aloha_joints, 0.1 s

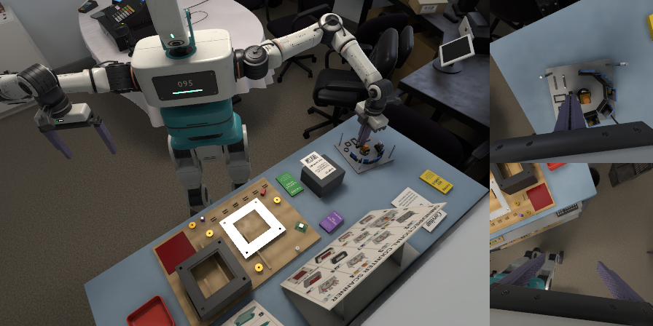R joints 124 68 -89 119 -62 112 -124, 330 -304 306, 0 0 -100, -1 -100 0, 128. L joints 74 116 -96 95 -83 69 -97, 189 649 39, 1 -2 -100, 96 28 0, 2. Torso joints 396. Base. Camera 947 166 930, -63 0 -78, 9 99 -7
[1.292, 2.030, -1.672, 1.662, -1.455, 1.211, -1.690, 0.01, 2.166, 1.191, -1.556, 2.071, -1.084, 1.950, -2.157, 1.00, 0.396, 0.000, 0.000, 0.000]

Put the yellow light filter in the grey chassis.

[1.292, 2.030, -1.672, 1.662, -1.455, 1.211, -1.690, 0.13, 2.166, 1.191, -1.556, 2.071, -1.085, 1.950, -2.157, 1.00, 0.396, 0.000, 0.000, 0.000]
